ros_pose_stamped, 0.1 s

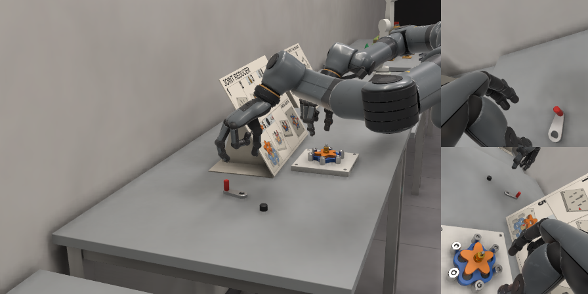R 440 -27 915, -3 3 -100, 57 82 0, 30, tips 16 13 124, 26 76 125, 6 44 75, -13 40 67. L 536 328 945, 0 0 -100, -75 -66 0, 58, tips 17 -13 124, 27 -87 125, 6 -87 125, -13 -40 66. Camera 47 1517 1373, 40 -87 -31, -91 -41 -3
right_pose: {position: {x: 0.4398, y: -0.0274, z: 0.9153}, orientation: {x: -0.296, y: -0.955, z: -0.007, w: 0.019}}
right_gripper: {position: 0.0297}
right_thumb: {thumb_x: 0.0162, thumb_y: 0.0135, thumb_z: 0.1237}
right_index: {index_x: 0.0261, index_y: 0.0758, index_z: 0.1254}
right_middle: {middle_x: 0.0056, middle_y: 0.0436, middle_z: 0.0746}
right_ring: {ring_x: -0.0131, ring_y: 0.0403, ring_z: 0.0667}
left_pose: {position: {x: 0.5359, y: 0.3275, z: 0.9446}, orientation: {x: 0.911, y: -0.413, z: -0.001, w: 0.001}}
left_gripper: {position: 0.0581}
left_thumb: {thumb_x: 0.0172, thumb_y: -0.0126, thumb_z: 0.1238}
left_index: {index_x: 0.0273, index_y: -0.0875, index_z: 0.1247}
left_middle: {middle_x: 0.0056, middle_y: -0.0870, middle_z: 0.1247}
left_ring: {ring_x: -0.0131, ring_y: -0.0401, ring_z: 0.0665}

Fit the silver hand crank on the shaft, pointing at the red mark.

right_pose: {position: {x: 0.4623, y: -0.0702, z: 0.9342}, orientation: {x: -0.350, y: -0.937, z: -0.005, w: 0.014}}
right_gripper: {position: 0.0264}
right_thumb: {thumb_x: 0.0168, thumb_y: 0.0169, thumb_z: 0.1236}
right_index: {index_x: 0.0265, index_y: 0.0763, index_z: 0.1254}
right_middle: {middle_x: 0.0056, middle_y: 0.0433, middle_z: 0.0746}
right_ring: {ring_x: -0.0133, ring_y: 0.0402, ring_z: 0.0661}
left_pose: {position: {x: 0.5473, y: 0.3193, z: 0.9304}, orientation: {x: 0.875, y: -0.484, z: 0.003, w: 0.000}}
left_gripper: {position: 0.0417}
left_thumb: {thumb_x: 0.0172, thumb_y: -0.0188, thumb_z: 0.1236}
left_index: {index_x: 0.0263, index_y: -0.0755, index_z: 0.1247}
left_middle: {middle_x: 0.0056, middle_y: -0.0750, middle_z: 0.1247}
left_ring: {ring_x: -0.0133, ring_y: -0.0402, ring_z: 0.0658}
